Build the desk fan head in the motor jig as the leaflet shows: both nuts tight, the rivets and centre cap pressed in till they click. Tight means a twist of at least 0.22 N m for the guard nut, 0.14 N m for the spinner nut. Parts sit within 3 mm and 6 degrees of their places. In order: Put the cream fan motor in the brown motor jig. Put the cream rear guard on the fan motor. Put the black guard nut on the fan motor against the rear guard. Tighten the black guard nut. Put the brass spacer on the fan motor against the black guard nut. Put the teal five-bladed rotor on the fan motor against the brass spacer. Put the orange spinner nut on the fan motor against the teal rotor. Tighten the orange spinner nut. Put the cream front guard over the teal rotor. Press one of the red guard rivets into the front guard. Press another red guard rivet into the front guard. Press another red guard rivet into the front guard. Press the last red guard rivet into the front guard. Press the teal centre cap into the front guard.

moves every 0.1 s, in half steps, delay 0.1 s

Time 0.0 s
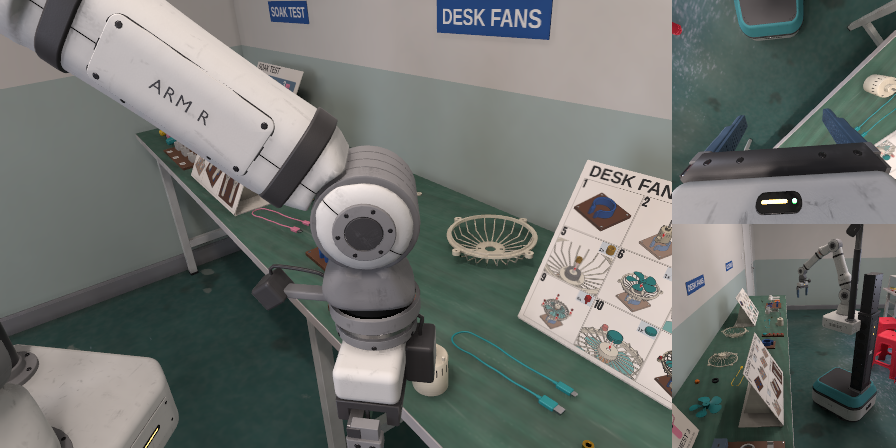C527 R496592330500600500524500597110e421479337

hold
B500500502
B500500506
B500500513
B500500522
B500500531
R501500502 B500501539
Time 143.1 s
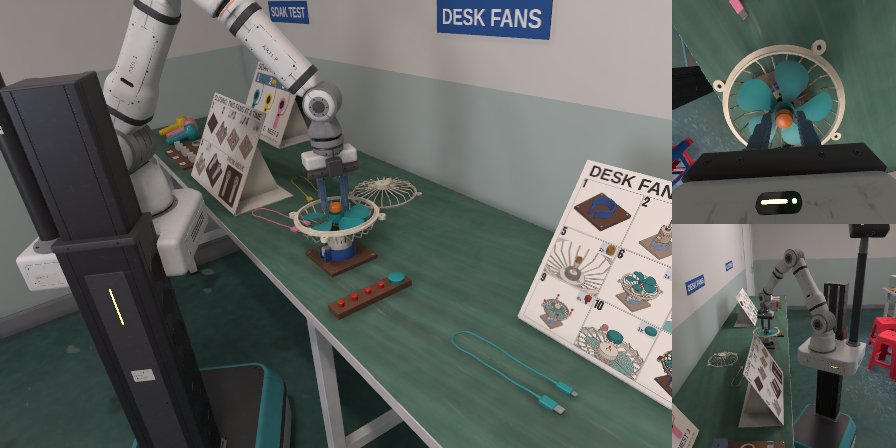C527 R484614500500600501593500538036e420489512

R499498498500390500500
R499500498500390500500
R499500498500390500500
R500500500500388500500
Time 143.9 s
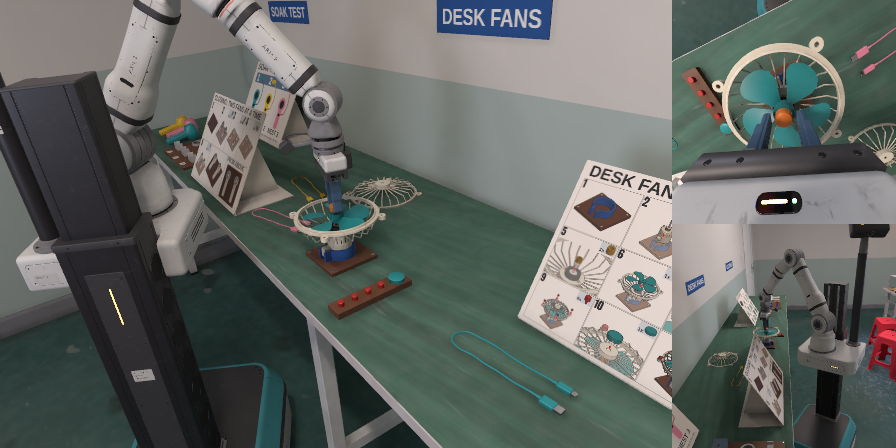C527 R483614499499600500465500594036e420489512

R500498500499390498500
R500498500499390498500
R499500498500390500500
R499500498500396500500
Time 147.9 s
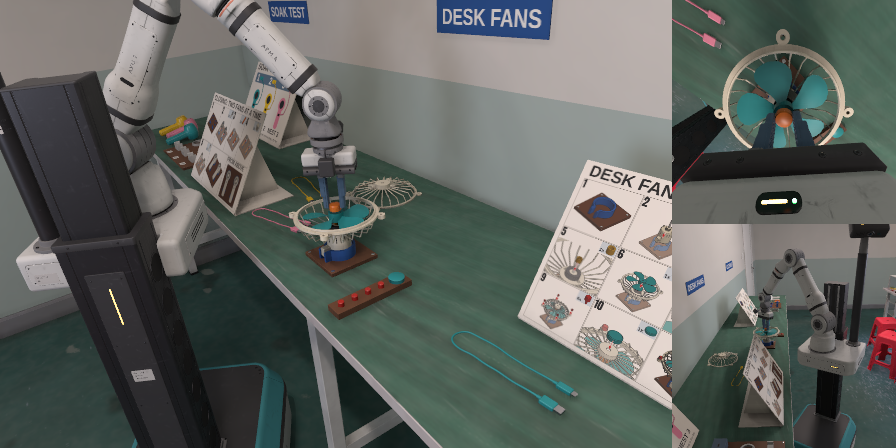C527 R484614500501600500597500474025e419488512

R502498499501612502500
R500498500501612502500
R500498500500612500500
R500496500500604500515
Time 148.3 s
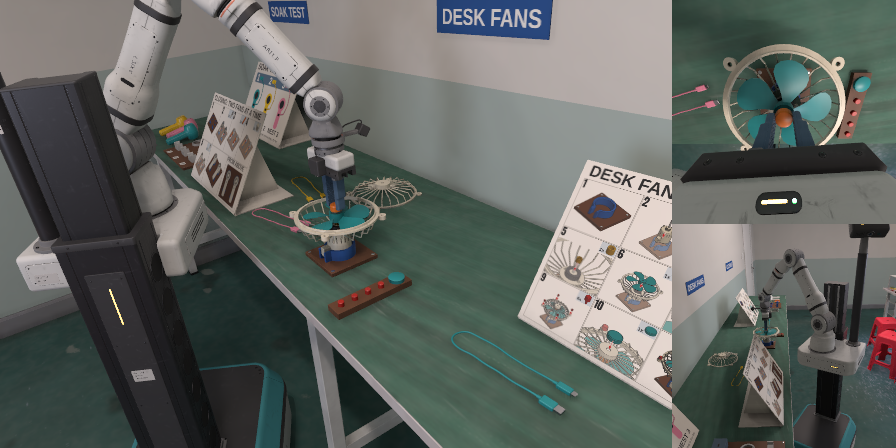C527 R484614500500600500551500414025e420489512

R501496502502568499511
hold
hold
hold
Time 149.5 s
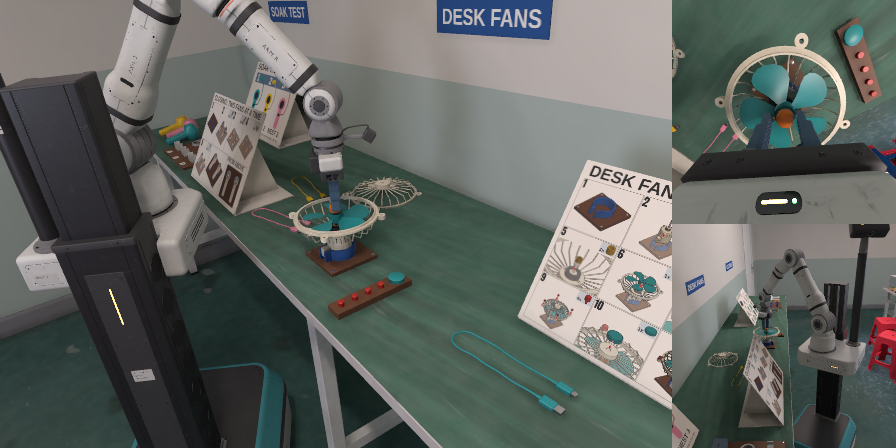C527 R484614500501600500504500400036e420488512

hold
R498500501500458500500
R499500498500416500500
R499500498498392501500
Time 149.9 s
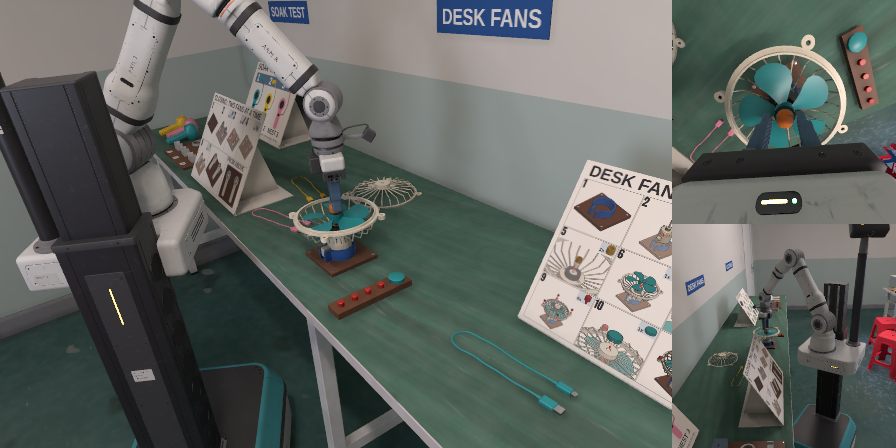C527 R484614500501600501522500402036e420489512

R499500498500390500500
R500500500500390500500
R500500500500390500500
R500500500500388500500
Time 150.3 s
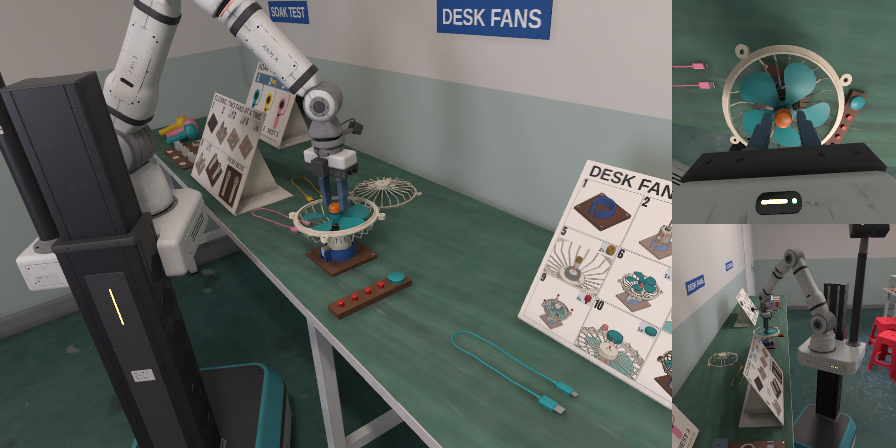C527 R484614499500600501583500444036e420489512

R500500500500388500500
R500500500500390500500
R500500500500390500500
R498502501500390500500
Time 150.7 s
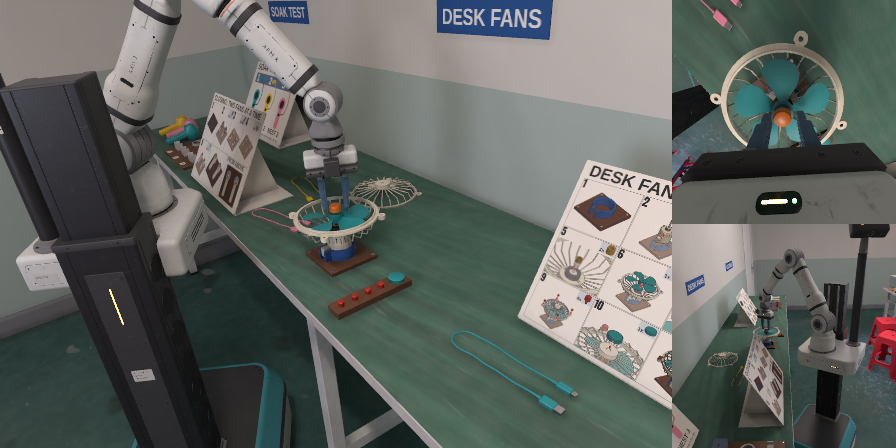C527 R484614500500600501598500517036e420489512

R497502499500388500500
R499500498500388500500
R500500500500390500500
R500500500500390500500
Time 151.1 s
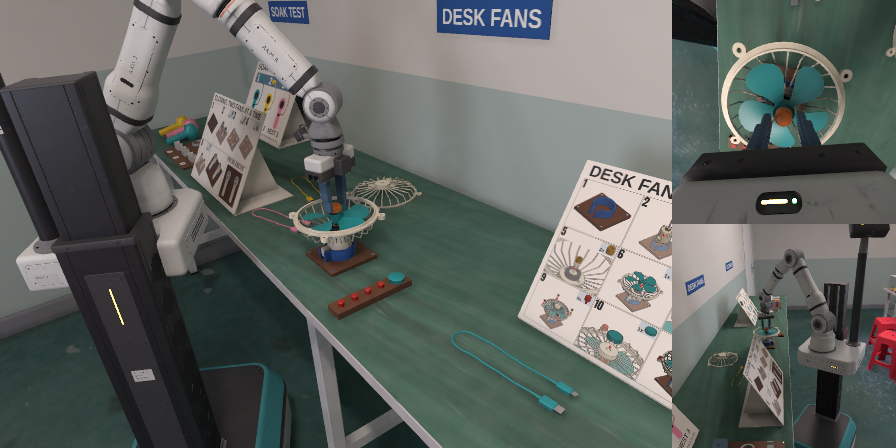C527 R484614499500600501558500581036e420489512

R500500500500390500500
R500500500500388500500
R500500500500388500500
R498502501500390500500
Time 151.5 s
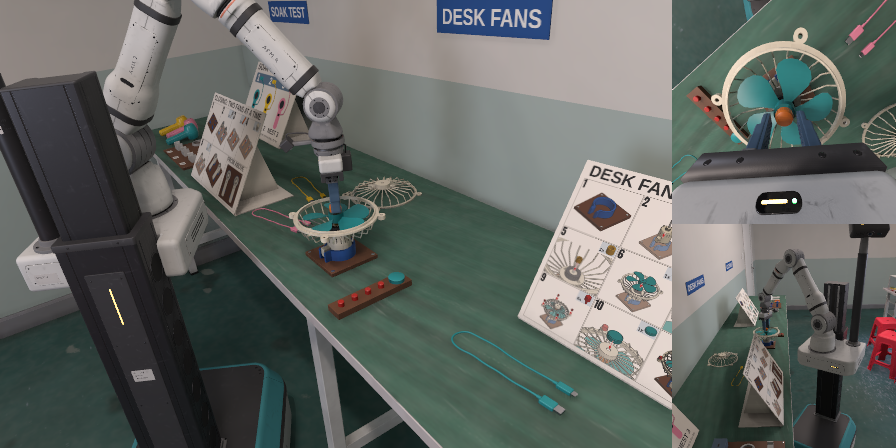C527 R483614499499600500486500599036e420489512

R500500500499390498500
R500500500499390498500
R500500500500388500500
R498502501500390500500
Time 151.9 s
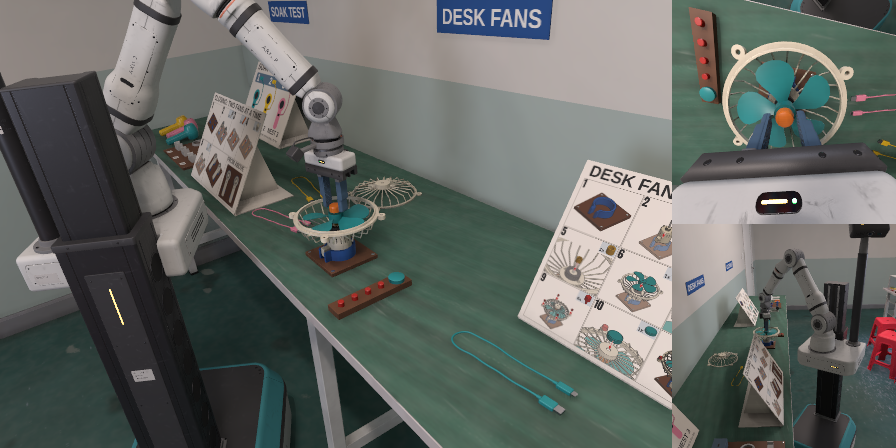C527 R483614499500600500421500562036e420489512

R500502500500396500500
R498500501500432500500
hold
R500500500500496500500
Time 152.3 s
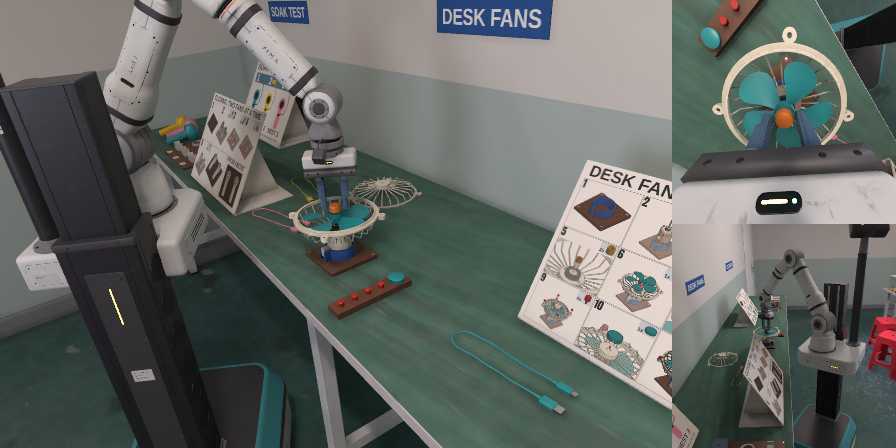C527 R483615499500600500400500507036e420489512

R500500500499500498484
hold
hold
hold
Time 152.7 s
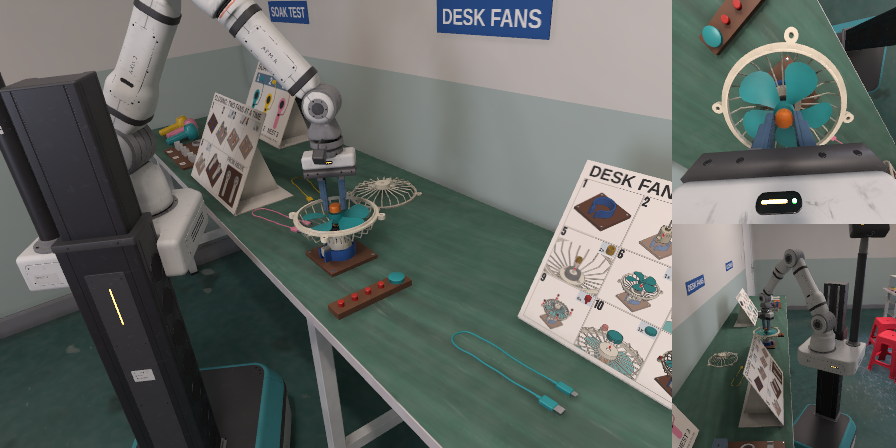C527 R483615499501600500400501507025e420489512

hold
hold
R500498500500542500493
R502500499501586502504
R500500500501610502500
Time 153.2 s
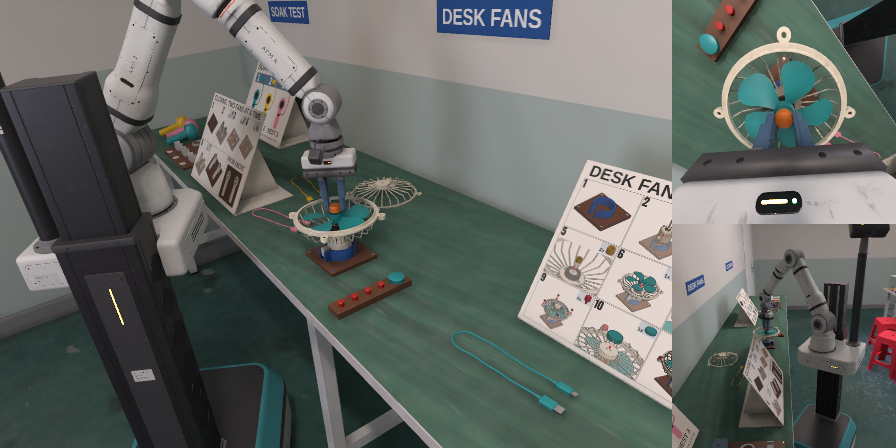C527 R483615499500600500403500524024e420489512

R500500500500610500500
R498500501500610500500
R501500502500610500500
R500500500501610502500
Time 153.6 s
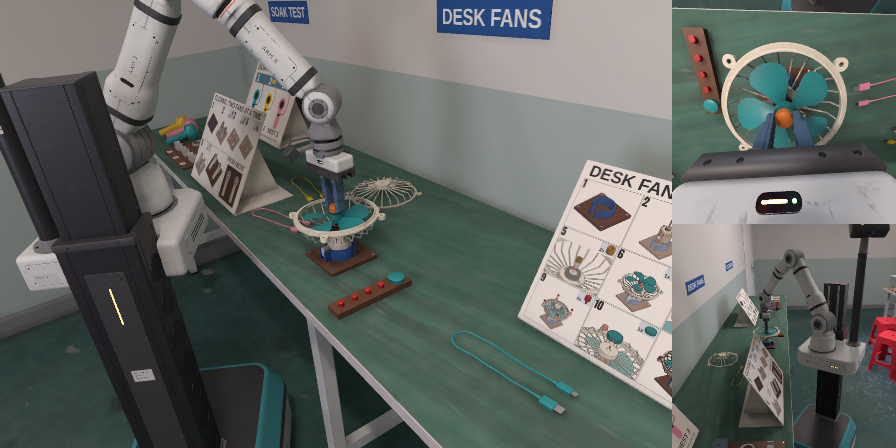C527 R483615499500600500447500585024e420489512

R500500500500610500500
R502500499502612499500
R502500499502612499500
R502500499502612499500
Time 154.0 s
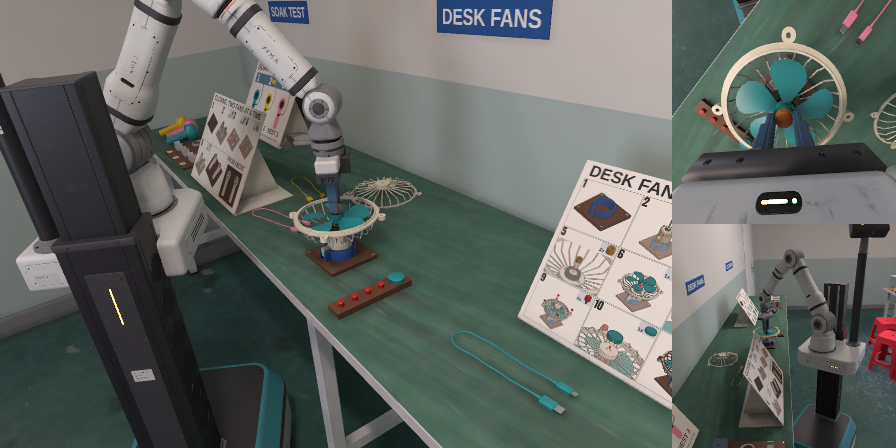C527 R483615499500600500521500598024e420489512

R502500499500610500500
R502500499500610500500
R502500499500610500500
R500500500500612500500
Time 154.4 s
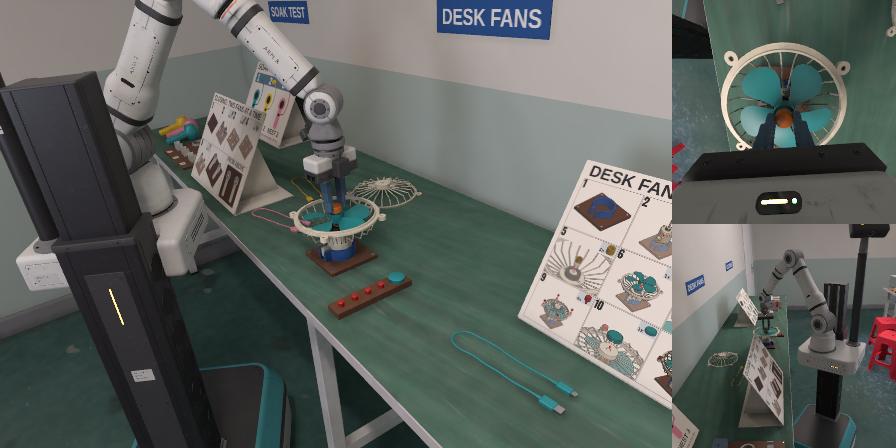C527 R484615499499600500583500556024e421489512

R500500500499612498500
R502500499499610498500
R502500499499610498500
R502500499500610500500
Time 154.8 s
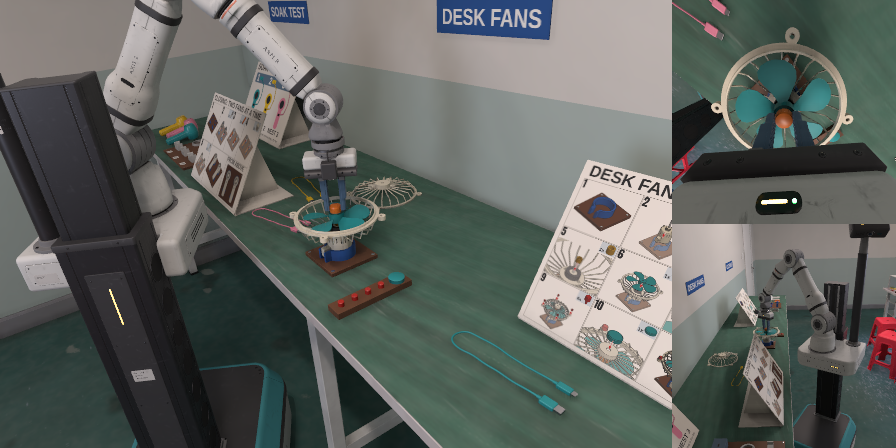C527 R484615499500600501599500483024e421489512

R500500500499612498500
R500498500499612498500
R500498500499610498500
R502498499500610500500
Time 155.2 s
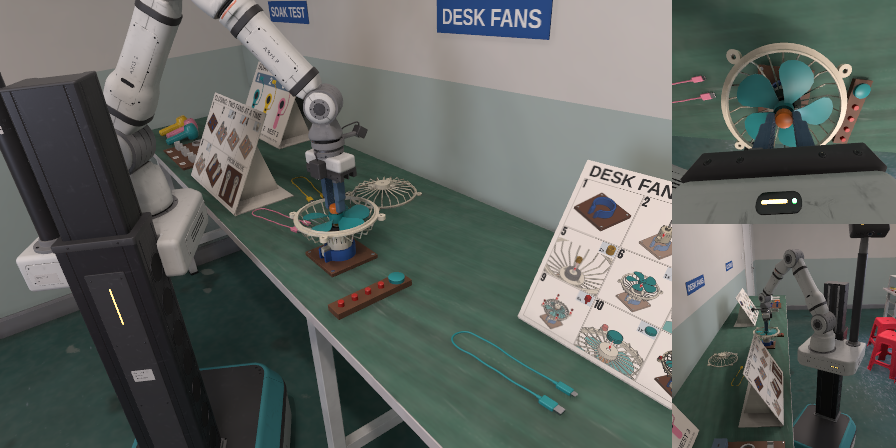C527 R484615499500600500559500419024e421489512

R500498500500604500514
R500498500499568498511
R500498500499528498500
hold
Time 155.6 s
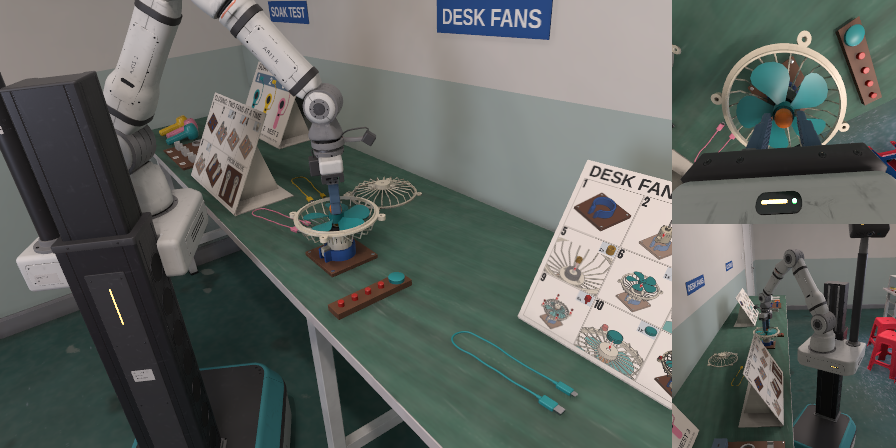C527 R484615499501600500505500400038e420489512

R500500500
hold
hold
R500500500500458500500
R500500500500416500500
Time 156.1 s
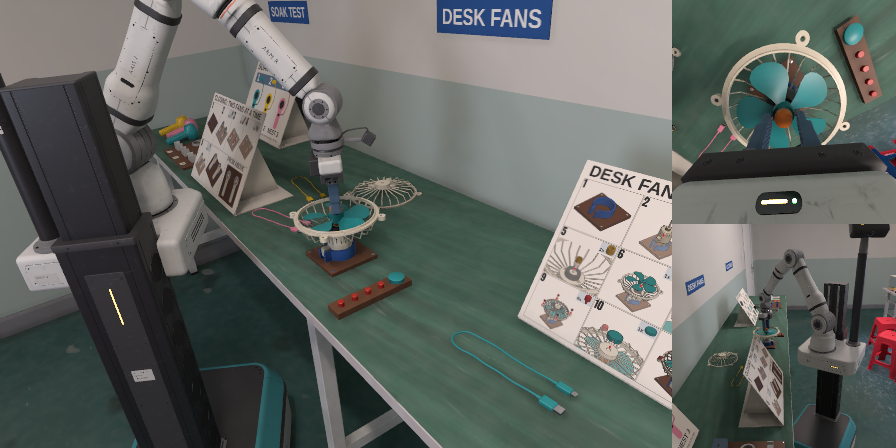C527 R484615499501600500506500400035e420489512

R501500502500392500500
R501502502500390500500
R499502503500388500500
R498500501500388500500
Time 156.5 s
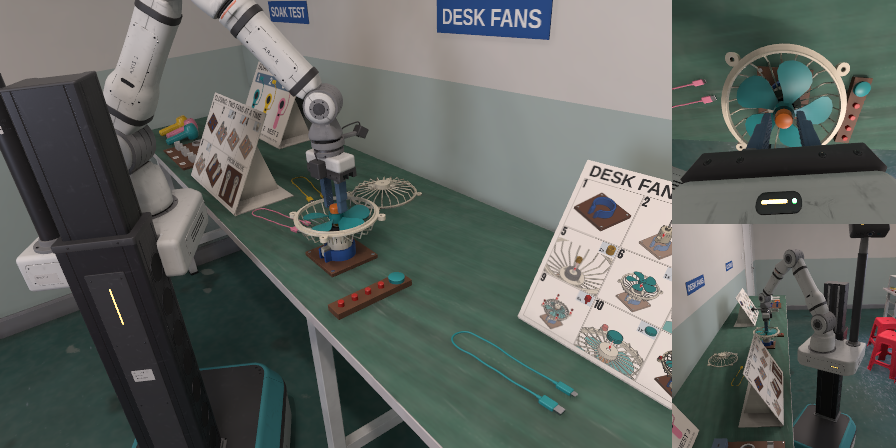C527 R484615499501600501571500430035e421489512

R500498500500388500500
R500500500500390500500
R501500502500390500500
R499500503500390500500
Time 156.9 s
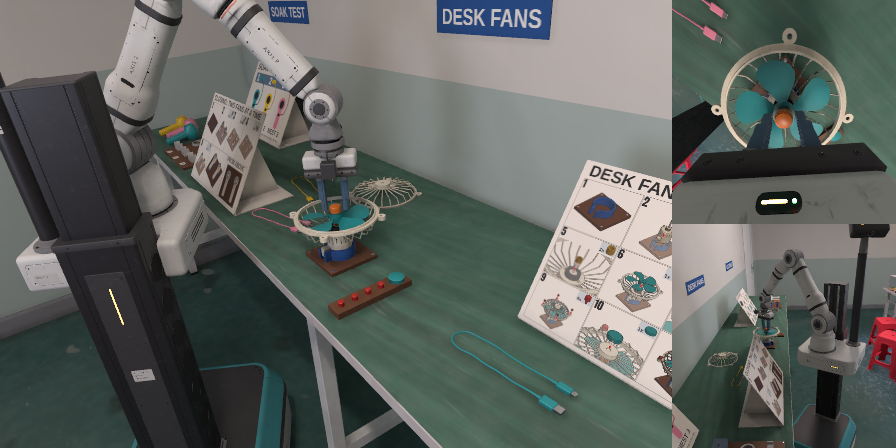C527 R484615499500600501600500499035e421489512

R500500500500388500500
R500500500500388500500
R502500499500390500500
R500498500500390500500
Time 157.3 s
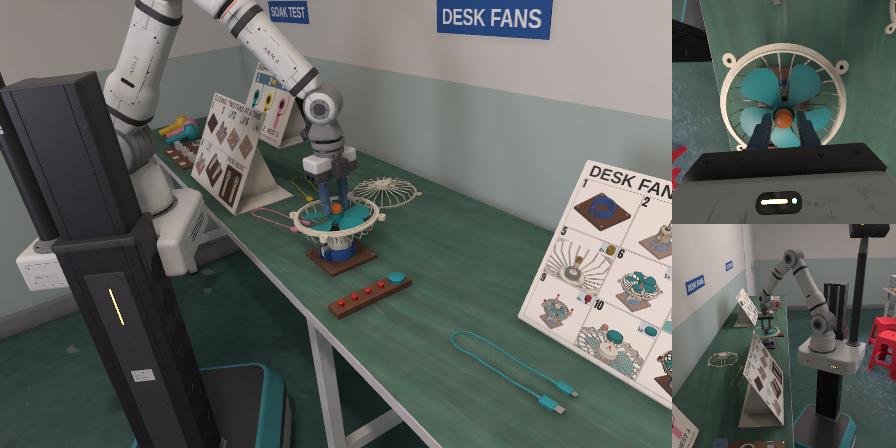C527 R484615500499600501572500569035e421489512

R500498500500390500500
R498498501500390500500
R500500500499390498500
R500500500499388498500
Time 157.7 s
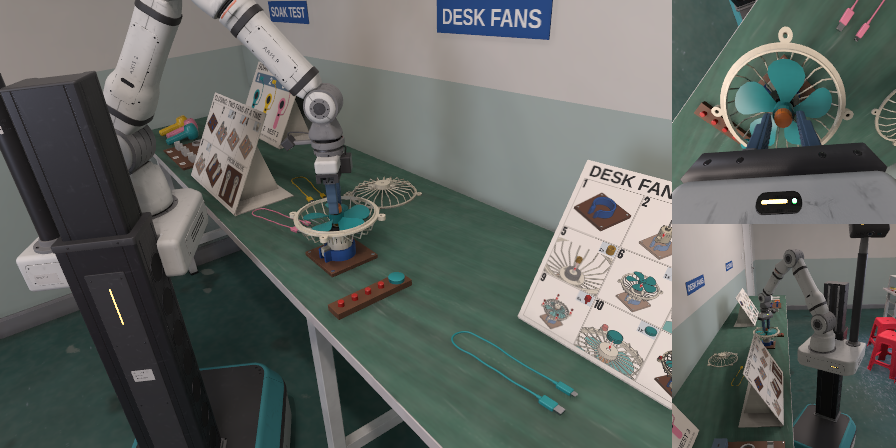C527 R483615500499600500505500600035e420489512

R500500500500388500500
R500498500500390500500
R500498500500390500500
R498498501500390500500
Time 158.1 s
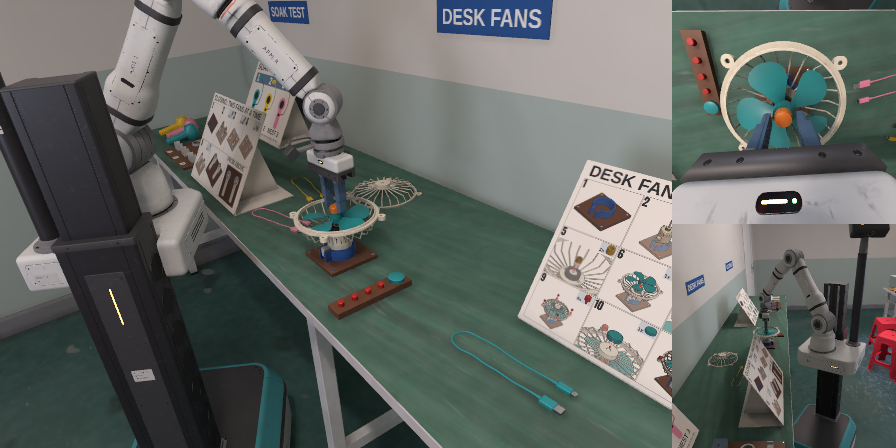C527 R483615499500600500434500575035e420489512

R498500501500388500500
R501500502500396500500
R500500500500432500500
R500500500499472498500
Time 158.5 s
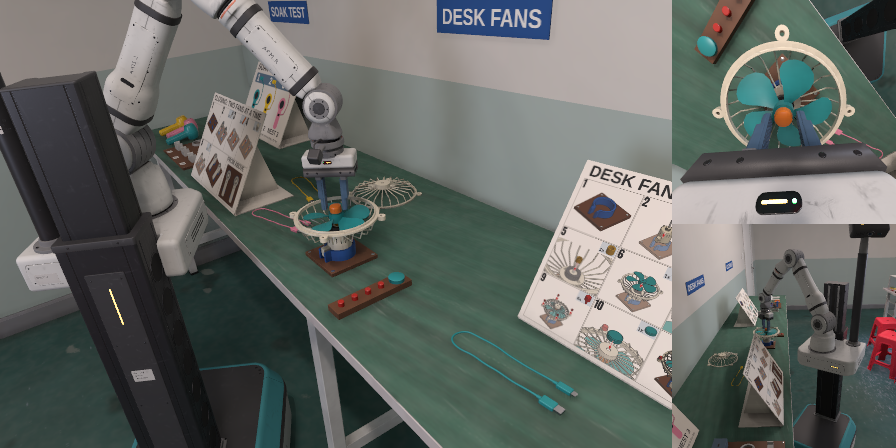C527 R483615499500600500401500512035e420489512

R500500500
R500500500500500500484
hold
hold
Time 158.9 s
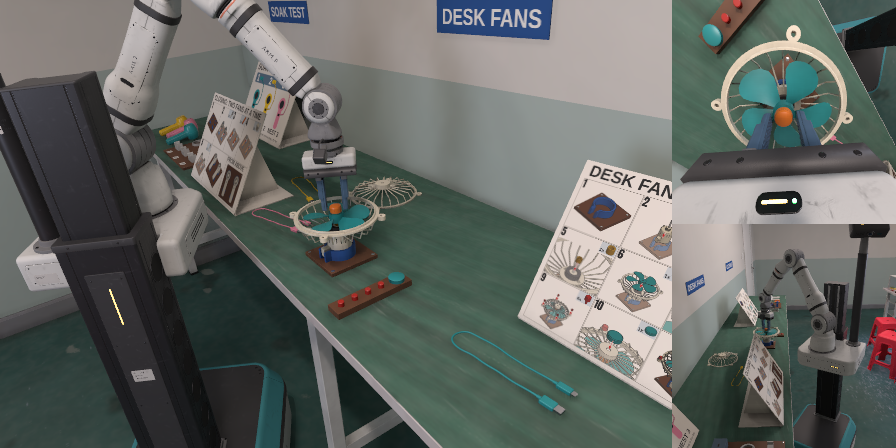C527 R483615499500600500400500506031e420489512

hold
hold
hold
R500498500500542500493
R500498500500584500504
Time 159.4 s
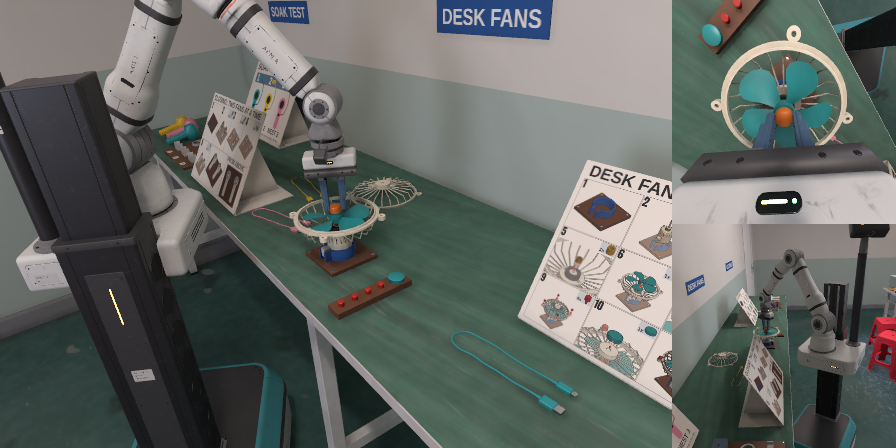C527 R483615499500600500400500508024e420489512

R500498500500608500500
R501498502500610500500
R500498500500610500500
R500500500501608502500
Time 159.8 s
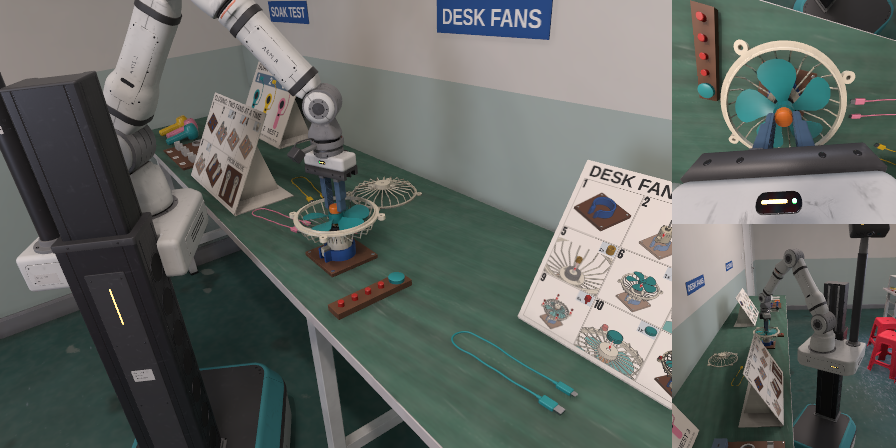C527 R483615499500600500431500572024e420489512

R500500500501608502500
R500500500501610502500
R500500500500610500500
R500500500500610500500
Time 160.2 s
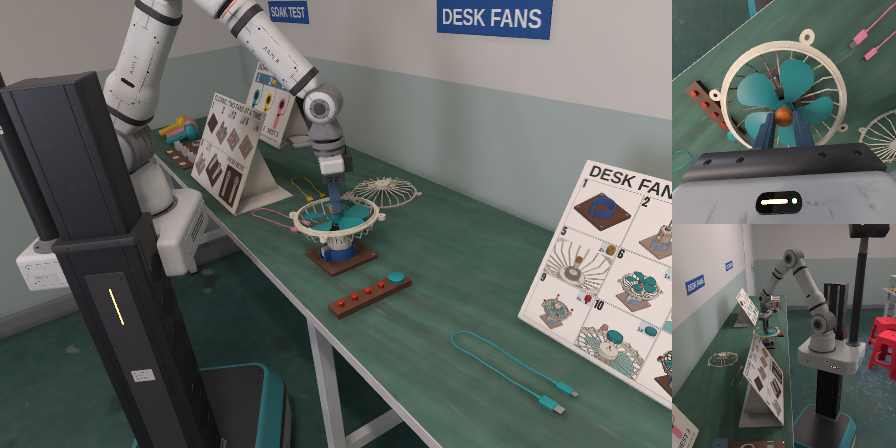C527 R484615499500600500499500600024e420489512

R500500500500610500500
R501500502502610499500
R499500503502610499500
R498500501502610499500
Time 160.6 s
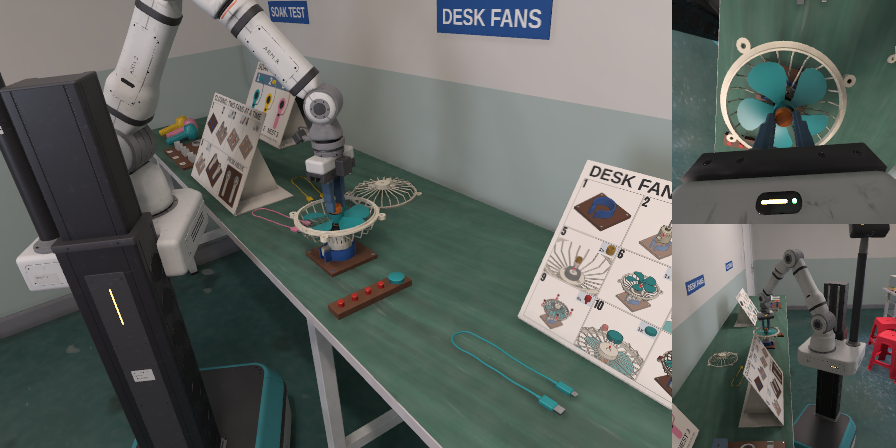C527 R484615499500600500568500573024e421489512

R499500503500610500500
R499500503500608500500
R501500502502608499500
R501500502502610499500
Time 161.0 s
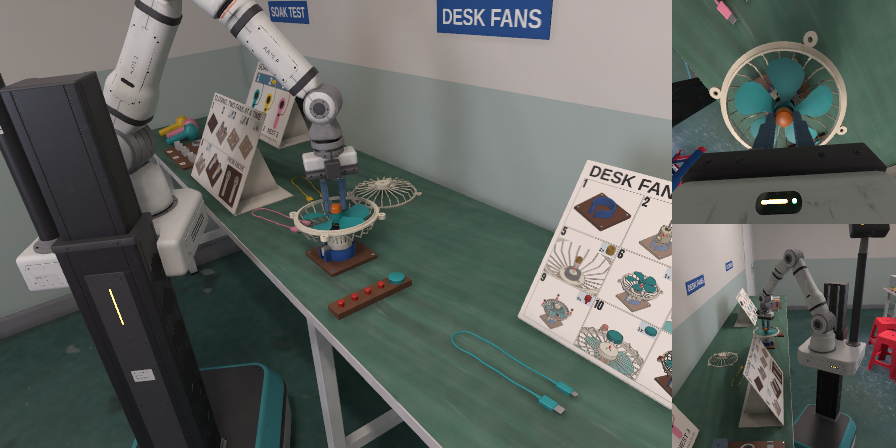C527 R484615500500600500600500507024e420489512

R500500500502610499500
R500500500500604500500
R500500500500578500500
R500500500500550500500
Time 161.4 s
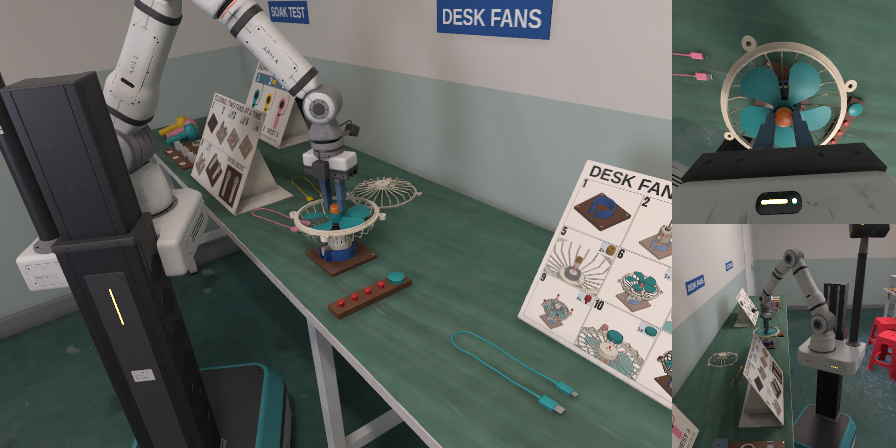C527 R484615499501600500579500438024e420489512

R501500502500534500500
R501500502500530500500
R501500502500530500500
R500500500502530499500
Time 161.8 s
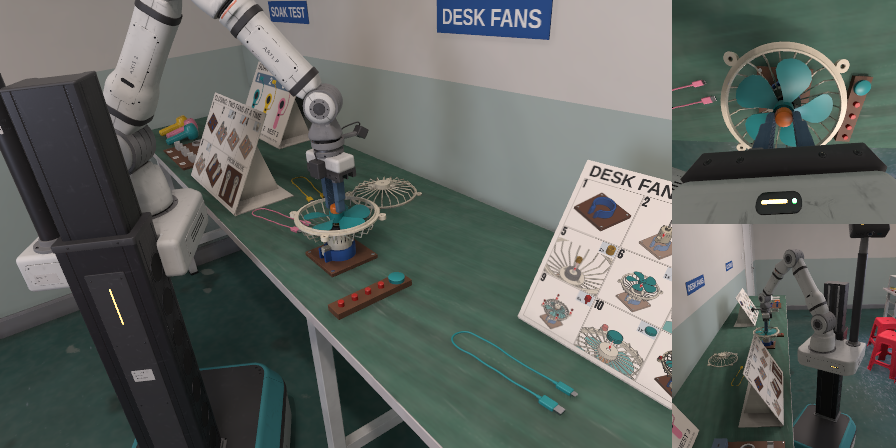C527 R484615499501600500561500421024e421489512

R500500500502530499500
R498500501500528500500
R499500503500528500500
R499500503500528500500
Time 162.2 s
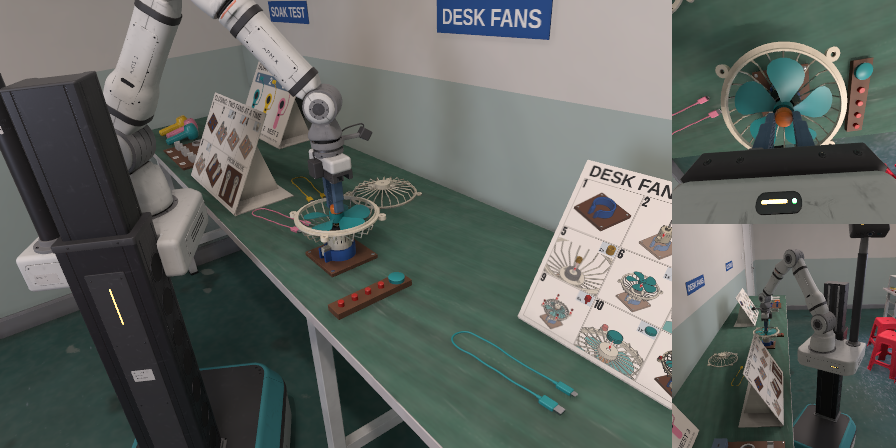C527 R484615499501600500544499410024e420489512

R501500502503524501500
R501500502503516501500
R500500500500512500500
R500500500500510500500
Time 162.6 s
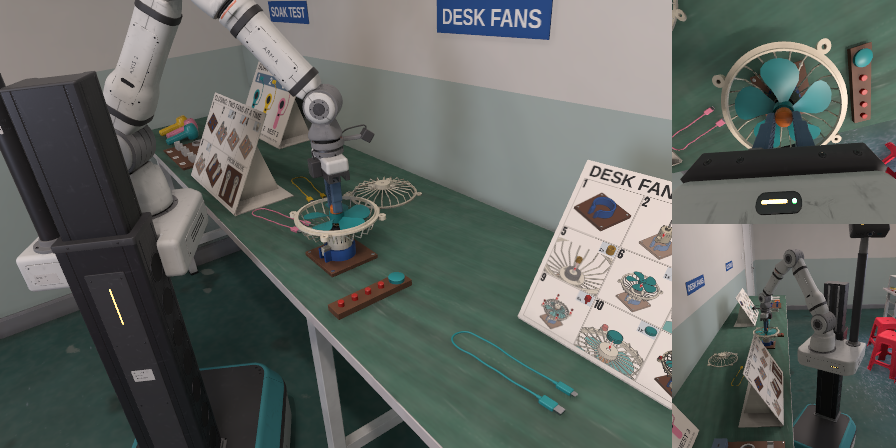C527 R484615499501600500531500405024e421489512

R500500500500512500500
R500500500500512500500
R500500500500512500500
R500500500500510500500
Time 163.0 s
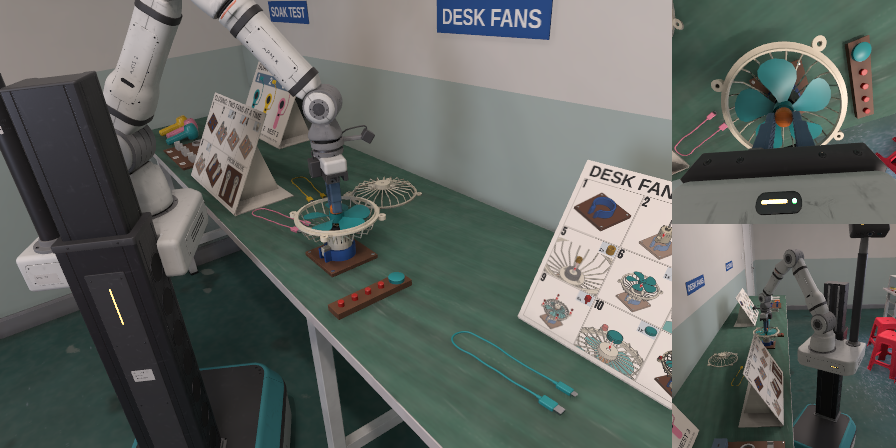C527 R484615499501600500525500403024e420489512

R500500500500510500500
R500500500500512500500
R501500502500512500500
R501500502500512500500
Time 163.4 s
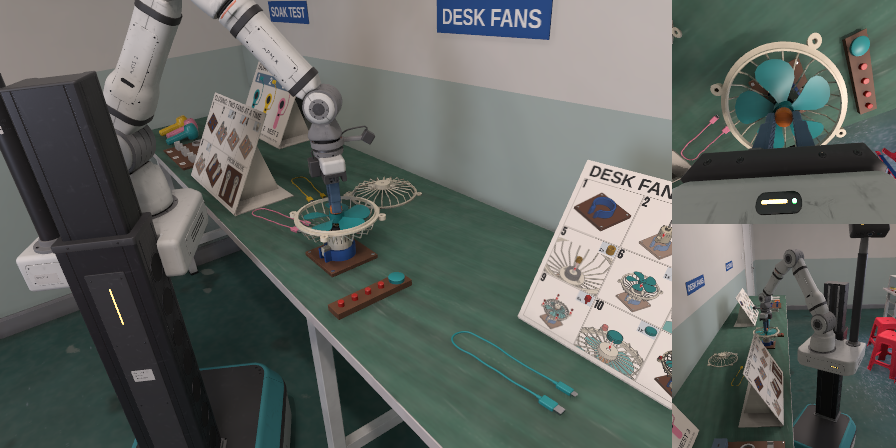C527 R484615499501600500518500402024e420489512

R501500502500512500500
R500500500500498500500
hold
hold
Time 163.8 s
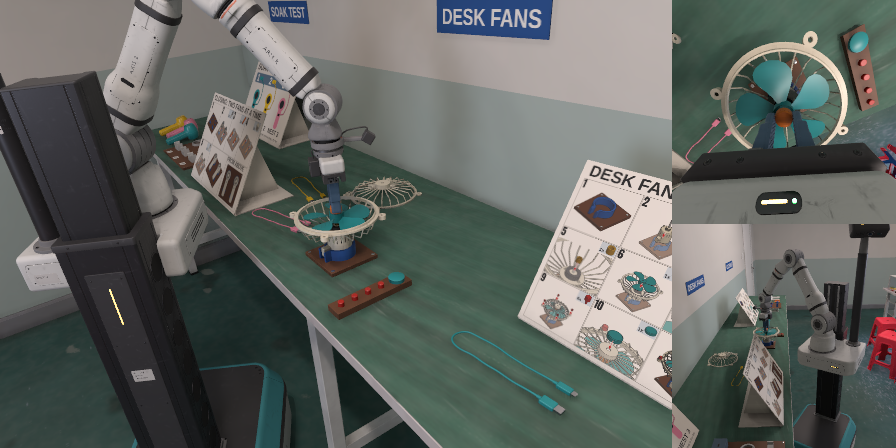C527 R484615499501600500516500401025e420489512

hold
hold
R500500500500500500517
hold
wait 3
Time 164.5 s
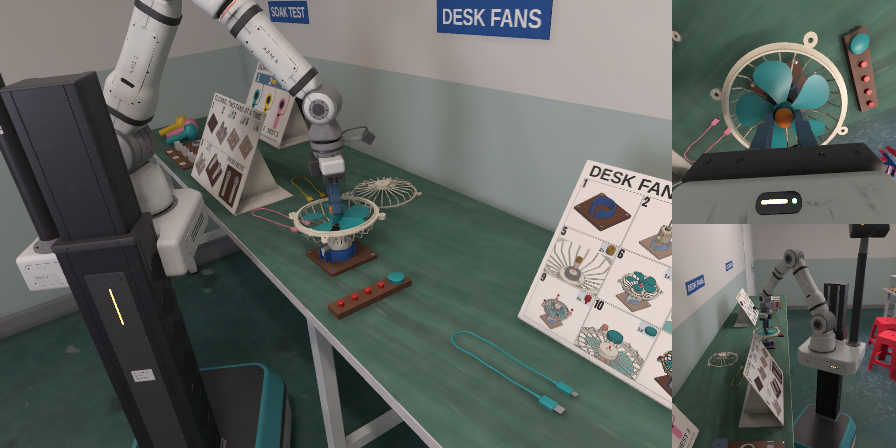C527 R484615499501600500516500401034e420489512

hold
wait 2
R503478509500498500500
R508462523500492500506
R521468554500484500500
